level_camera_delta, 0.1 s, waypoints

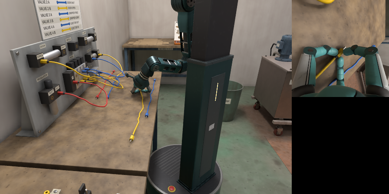R -44 480 1156, -10 75 65, 80 -33 50, 17, tips 0 -16 137, 15 8 137, -15 9 136. Base. Camera 1290, -1 42 91, 100 2 0

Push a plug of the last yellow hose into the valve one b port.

R499503501500500500483t500507495i490494493m511494492 B500500500
